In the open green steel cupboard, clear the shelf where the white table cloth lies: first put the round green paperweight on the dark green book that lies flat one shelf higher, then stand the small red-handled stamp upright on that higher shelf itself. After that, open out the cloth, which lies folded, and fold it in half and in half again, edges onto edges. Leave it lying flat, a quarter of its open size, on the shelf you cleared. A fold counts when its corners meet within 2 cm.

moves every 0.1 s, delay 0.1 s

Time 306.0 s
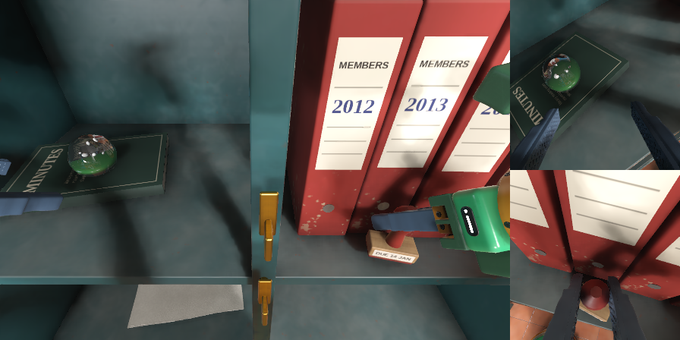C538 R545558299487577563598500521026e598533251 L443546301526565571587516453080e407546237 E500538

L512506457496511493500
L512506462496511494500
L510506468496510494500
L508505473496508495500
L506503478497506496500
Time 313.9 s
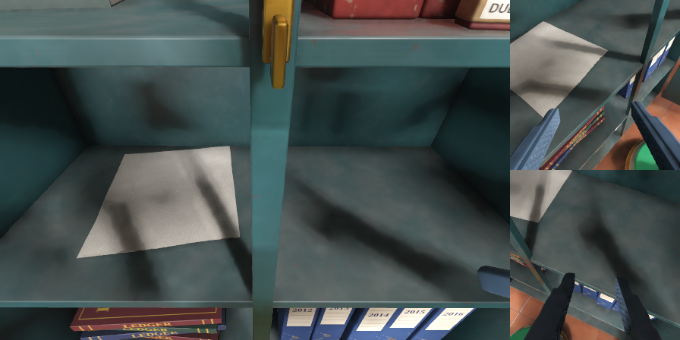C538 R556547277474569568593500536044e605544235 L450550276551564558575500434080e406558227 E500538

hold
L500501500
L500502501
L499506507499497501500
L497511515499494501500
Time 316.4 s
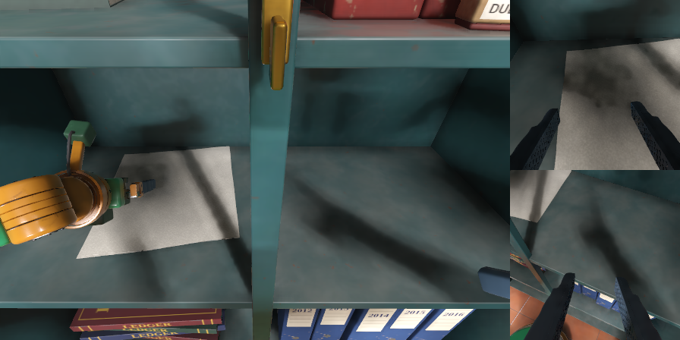C538 R556547277474569568593500535044e605544234 L447578339488558581599500514080e414546259 E500538

hold
hold
L501502499
L502505500
L502506500
L502506499
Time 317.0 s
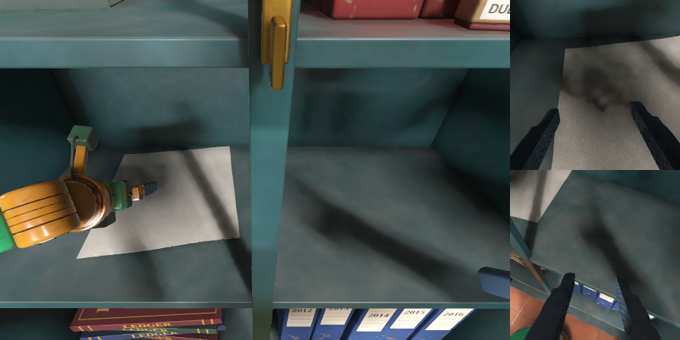C538 R556547277474569568593500536044e605544234 L447579340489557581599500514080e414547260 E500538

L501503499
hold
hold
hold
L500502499
L500504499
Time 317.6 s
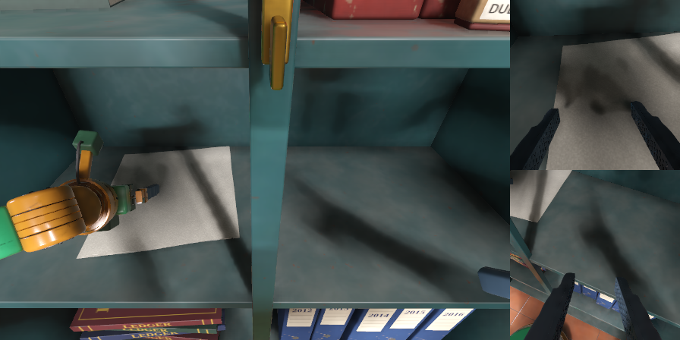C538 R556547277474569568593500536044e605544234 L448581340489557581599500514080e414547260 E500538

L499505499
L499504499
L500504499
L500500499
hold
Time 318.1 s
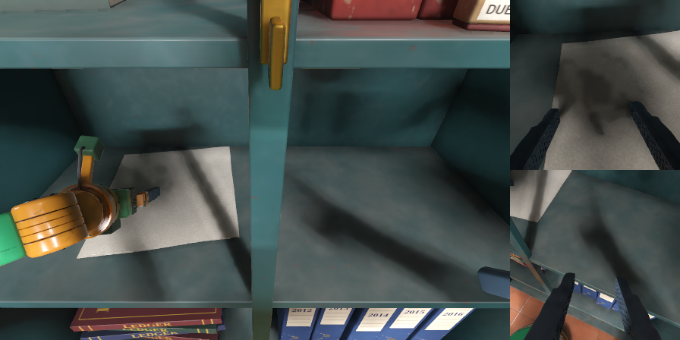C538 R556547277474569568593500536044e605544235 L448583340489557582599500514080e414548260 E500538

hold
hold
hold
hold
L496500500
L489501501500503500500
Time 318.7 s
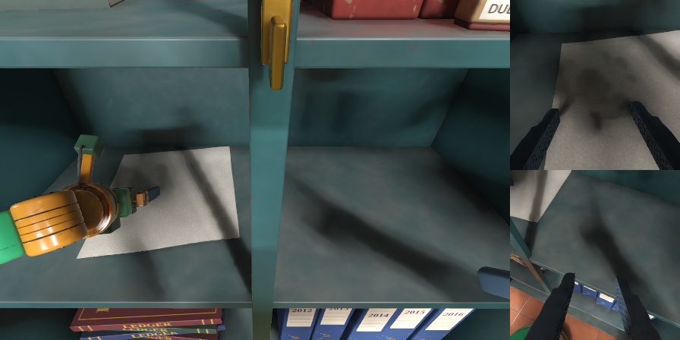C538 R556547277474569568593500536044e605544234 L448583340489557581599500514080e414548260 E500538

L483502502500505500500
L478502502500506500500
L476502503499506500500
L476502505499506500500
L476502506500505500500
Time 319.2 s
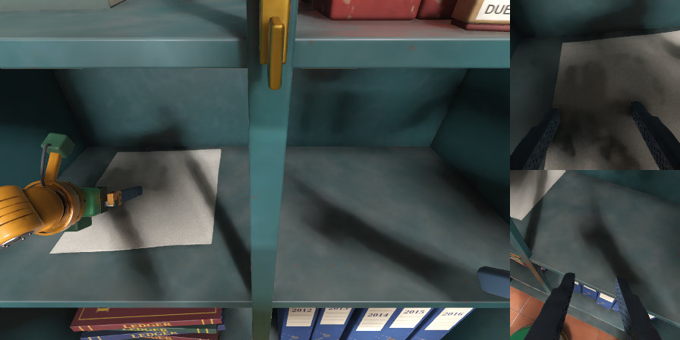C538 R556547277474569568593500536044e605544235 L438583342497557582600500504080e410550253 E500538

L476502507500505500500
L477502507499504500500
L478502506499503500500
L482502505500503501500
L486502504500502501500
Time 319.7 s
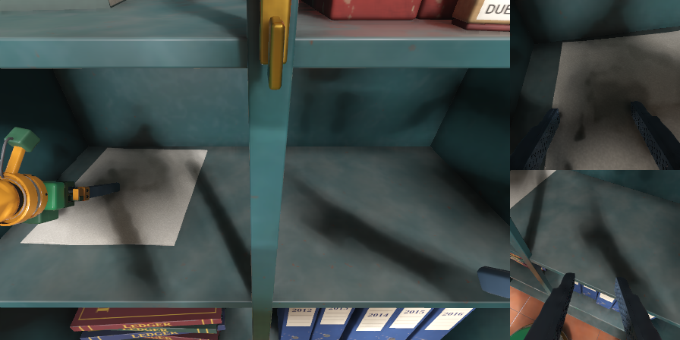C538 R556547277474569568593500536044e605544235 L426582346504557582600500495080e408551248 E500538

L491502503500501500500
L495502502
hold
hold
L500502499499500500500
hold
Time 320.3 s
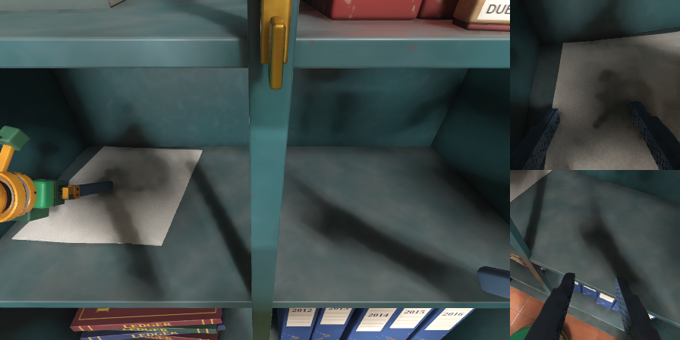C538 R556547277474569568593500536044e605544235 L423582347505557582600500493080e408552248 E500538

L500502500
L500502500499500500490
L500503499499500500490
L500503500500500500490
L500503500500500500490
L500503499499500500490
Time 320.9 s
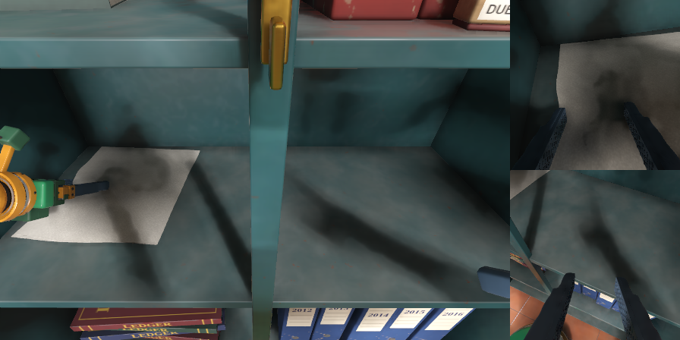C538 R556547277474569568593500536044e605544235 L423582347506556582600500493060e408552248 E500538

L500503499499500500490
L501503500499500500490
L501503500499500500490
L501503500499500500490
L501503500499500500490
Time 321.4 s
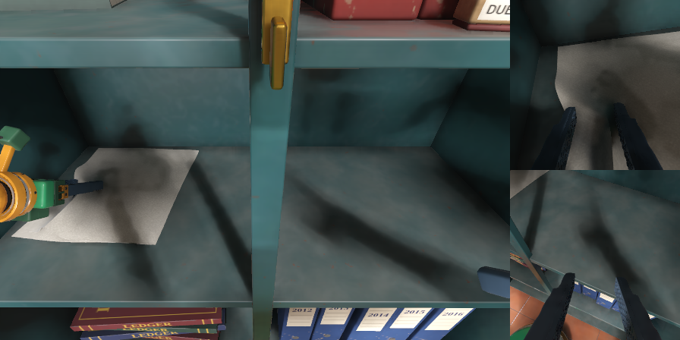C538 R556547277474569568593500535044e605544235 L423582347505556582600500493035e408552248 E500538

L500503499499500500490
L500503499499500500490
L500503500499500500490
L501503500499500500490
hold
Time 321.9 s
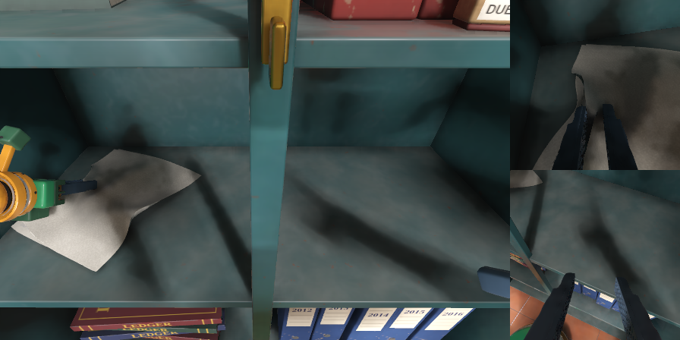C538 R556547277474569568593500536044e605544235 L423582347505557582600500494013e408552248 E500538

L500503500499500500497
hold
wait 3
L500500500500500500500
hold
L500501500500500500503
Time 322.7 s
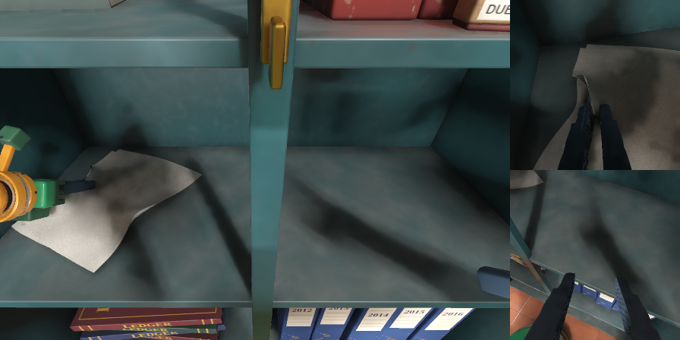C538 R556547277474569568593500536044e605544235 L423582347505557582600500494010e408552248 E500538

hold
hold
L500501499500500500497
hold
hold
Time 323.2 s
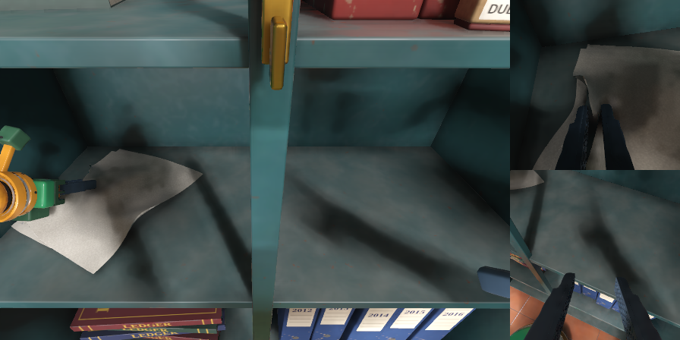C538 R556547277474569568593500536044e605544235 L423582347505556583600501494011e408552248 E500538

hold
hold
L500500499499500500490
hold
hold
hold
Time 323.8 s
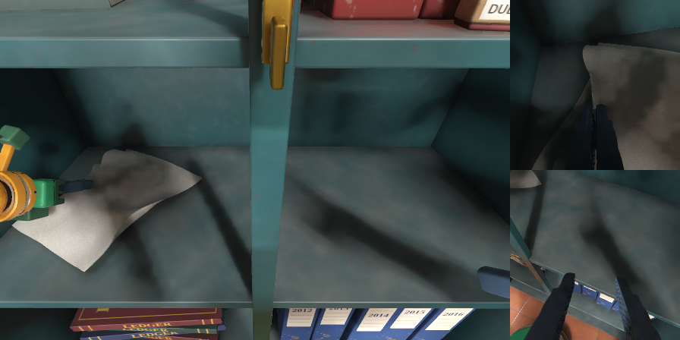C538 R556547277474569568593500536044e605544235 L423582347505557582600501494003e408552248 E500538

hold
hold
hold
hold
hold
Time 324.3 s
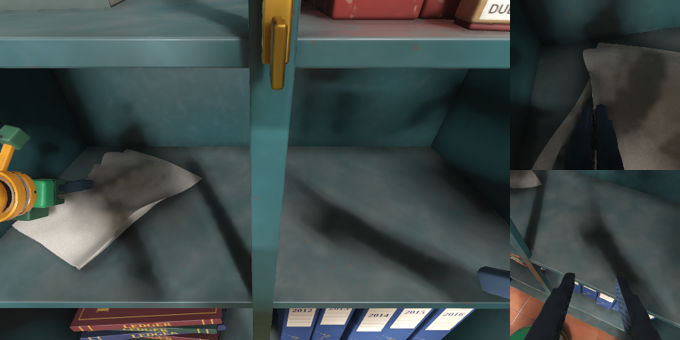C538 R556547277474569568593500536044e605544235 L423582347505557582600501494003e408552248 E500538

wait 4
L502491499
L505482498501501499500
L508475498
L509472498
L510474498502500500500
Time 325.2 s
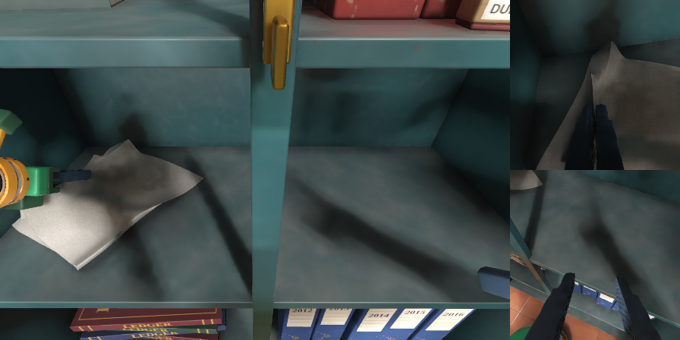C538 R556547277474569568593500535044e605544234 L425574346506556582600500493003e408550248 E500538

L509479498
L507484499
L506488499
hold
L501498499
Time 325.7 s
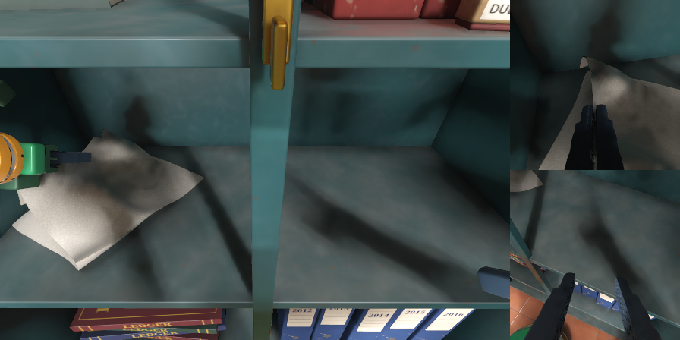C538 R556547277474569568593500535044e605544234 L429565346506555583600500493003e409548250 E500538

L500500499501500500500
hold
hold
hold
hold
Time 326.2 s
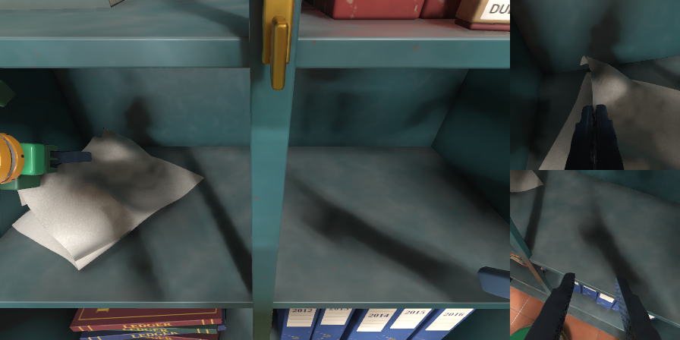C538 R556547277474569568593500536044e605544234 L429565346506554584600500493003e409548249 E500538

L500499499
hold
hold
hold
hold
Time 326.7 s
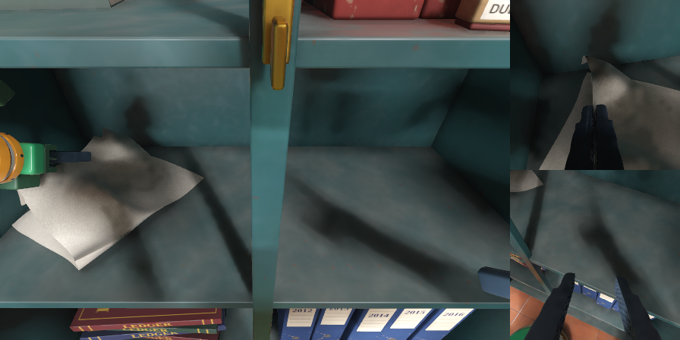C538 R556547277474569568593500536044e605544234 L429565346506554584600500493003e409548249 E500538

hold
hold
L509496497501502499500
L518492494502504499500
L525489492502505500500
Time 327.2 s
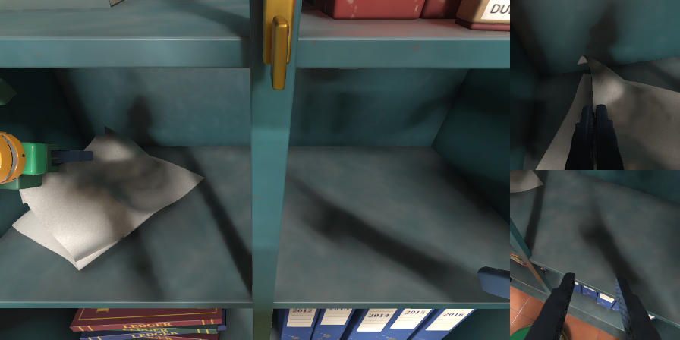C538 R556547277474569568593500535044e605544234 L431564345507554584600500491003e409548249 E500538

L531489491502506500500
L535491491502508499500
L537493491501509499500
L538494491501508499500
L539495491501508499500e504491506
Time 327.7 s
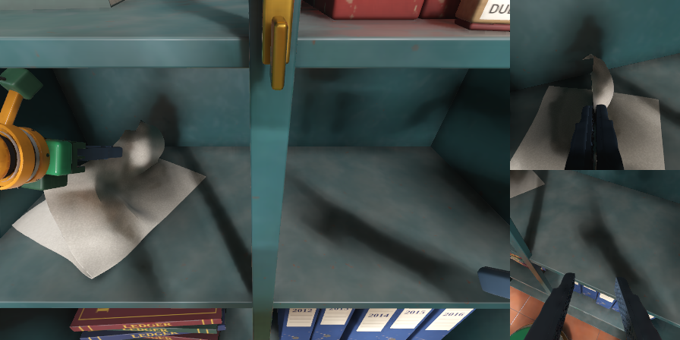C538 R556547277475569568593500535044e605544234 L449559340518551584598500479003e410546251 E500538

L539497491501509499500e505491507
L538499491501509500500
L539500492500509500500
L539501493500509499500
L536502493500509499500
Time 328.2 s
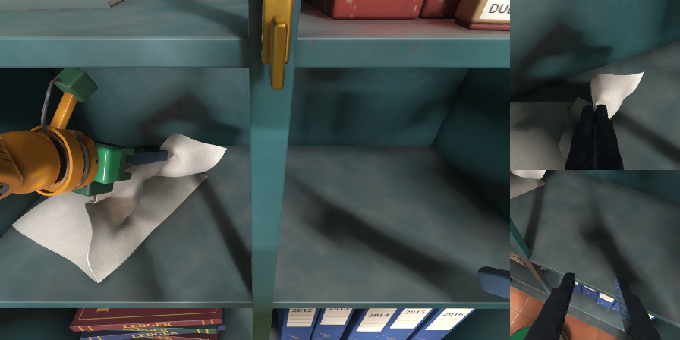C538 R556547277475569568594500535044e605544235 L470558336530550581594500465003e413542256 E500538

L533503494500509500500
L529503495500507500500
L524503496500506500500
L519503497500505499500
L513502498500504499500
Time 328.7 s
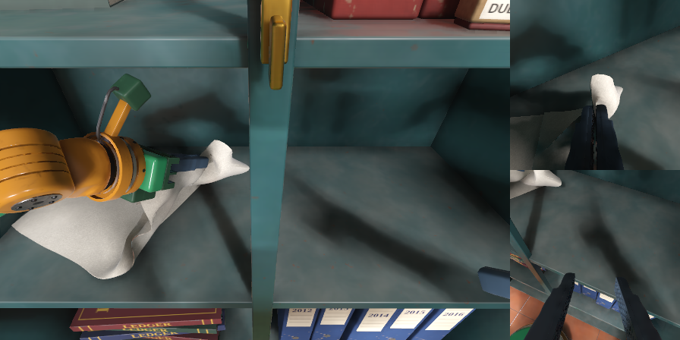C538 R556547277475569568594500535044e605544234 L486560334540550577588500453003e418540263 E500538

L506501498500502500500
L501500499
hold
hold
L500500499
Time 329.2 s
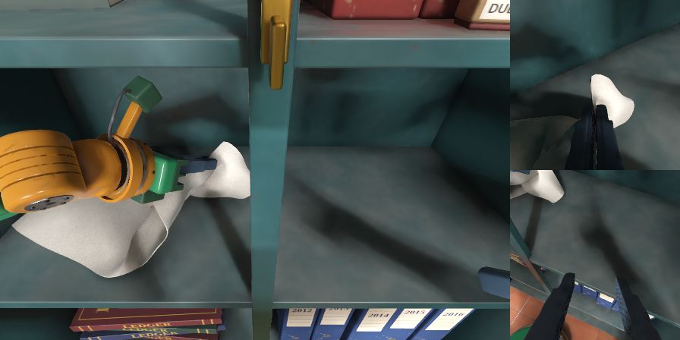C538 R556547277474569568593500536044e605544234 L489560333542550576587500451003e419540264 E500538

hold
hold
hold
L508500503
L517500508
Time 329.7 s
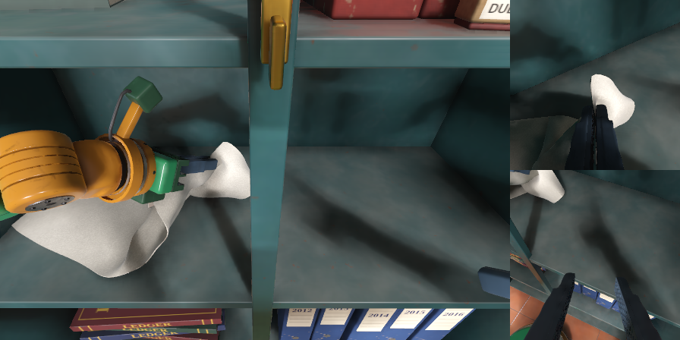C538 R556547277474569568593500536044e605544234 L489560334542550576587500451003e419540264 E500538

L524500511500501500500e520493517
L529501512e524492518
L532501513501501500500
L533502513501502500500
L532502512501502500500
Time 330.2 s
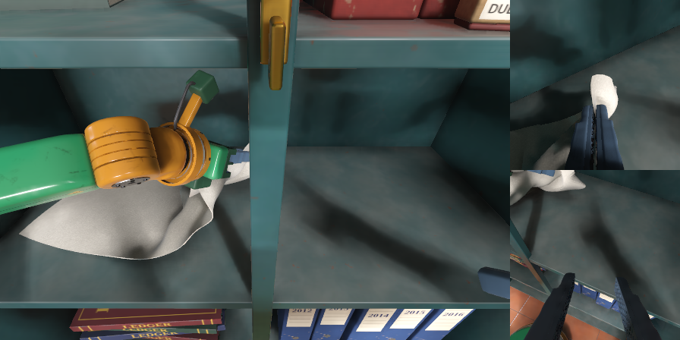C538 R556547277475569568594500535044e605544234 L505561341543551574587500450003e431537274 E500538

L529502511500502500500
L525502509500502500500
L521502507501502500500
L515502505
L510501503
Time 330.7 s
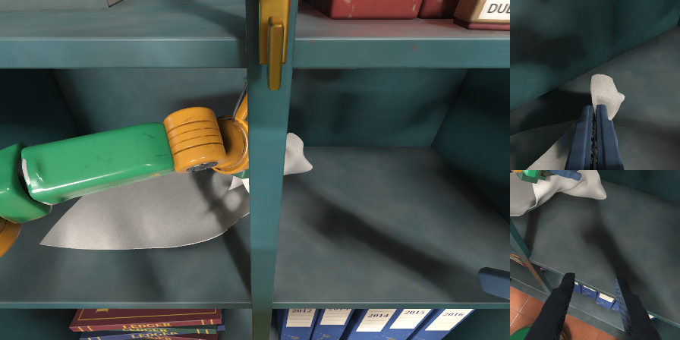C538 R556547277475569568594500535044e605544234 L519563346545552573585500448003e445537281 E500538

L505500501500501499500
hold
hold
hold
hold
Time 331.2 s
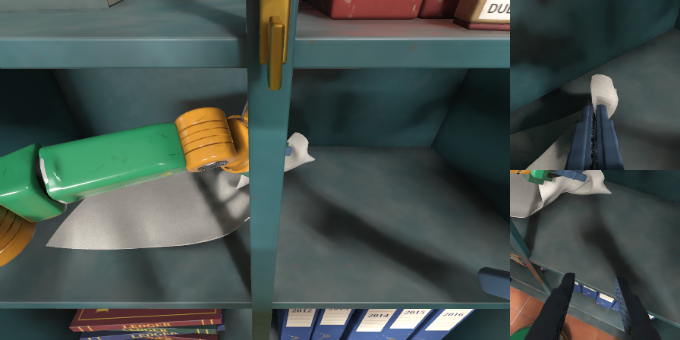C538 R556547277474569568593500536044e605544234 L521563347546552572585499447003e448538282 E500538

hold
hold
hold
L498499499
hold
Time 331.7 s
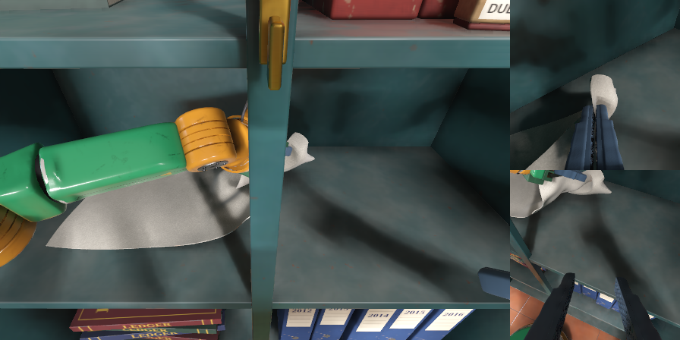C538 R556547277474569568593500536044e605544234 L521563347546552572585499447003e448538282 E500538

hold
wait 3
R500501506502497501536
R501504513504495503500
R501506519505492504500
R501508525507490505500
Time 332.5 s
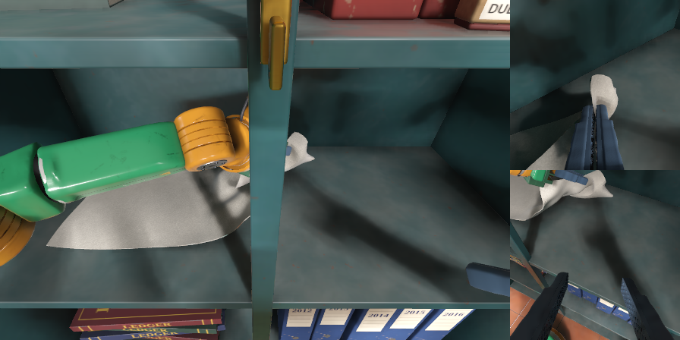C538 R556548279471568568592501538059e606548233 L521563347546552572585499447003e448538281 E500538

R500511530509488506500
R499513533511488507500
R499514534512488507500
R498515533512489506500
R497514530511491506500
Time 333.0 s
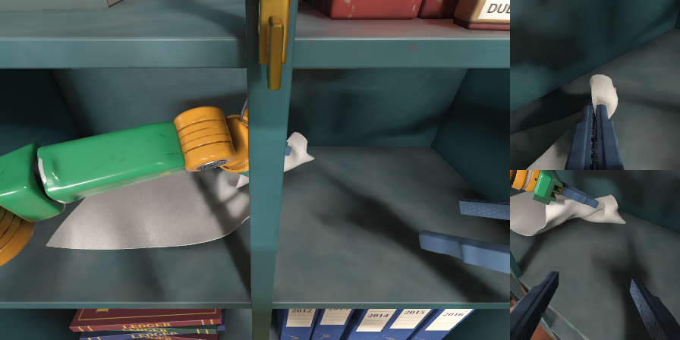C538 R555554297445550567579505561080e605560225 L521563347546552572585500447003e447538281 E500538

R497513526511493505500
R497511521510495504500
R497509517508496503500
R497507513506497503500
R498505510504498502500
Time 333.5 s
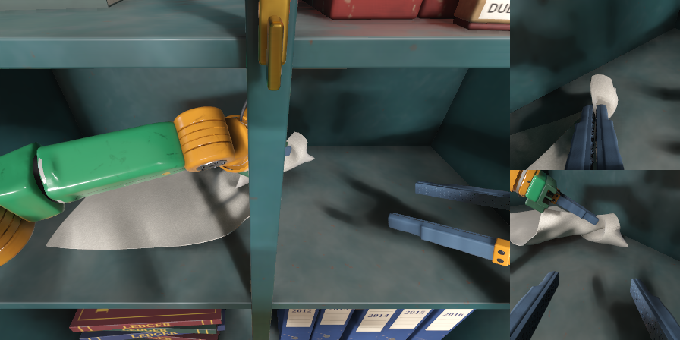C538 R554559310432533566570502571080e605561225 L521563347546552572585500447003e447538281 E500538

R499503505
R499501501501500500500
hold
hold
hold
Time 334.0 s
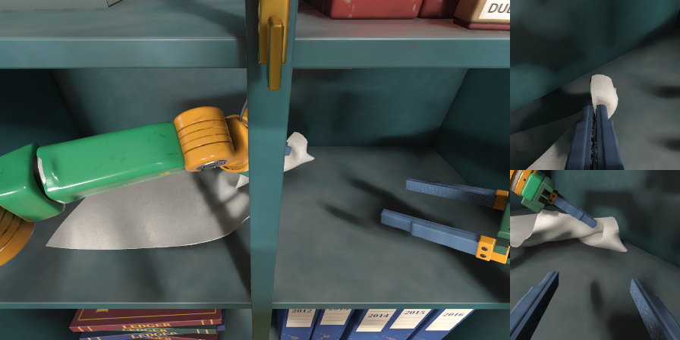C538 R553561314430528566568500573080e605560226 L521563347546552572585499447003e447538281 E500538

hold
R498499498
hold
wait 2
R496502500503500502500
R493505502505501505500e499508496
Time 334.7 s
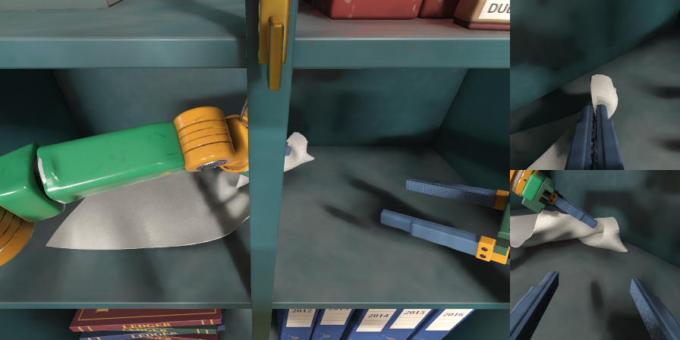C538 R553561314430528566568500573080e605561226 L521563347546552572585499447003e447538281 E500538

R493507503507501507500e498511497
R492507503508500507500
R492507502507500507500
R494506501506500506500
R496505501505501504500e499505500
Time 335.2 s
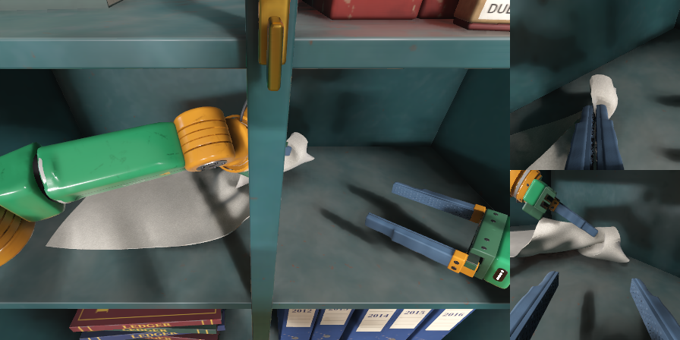C538 R550565316428511569569500572080e604566224 L521563347546552572585500447003e447538281 E500538

R496504501503501503500e500501501
hold
hold
hold
L509500499500504500500
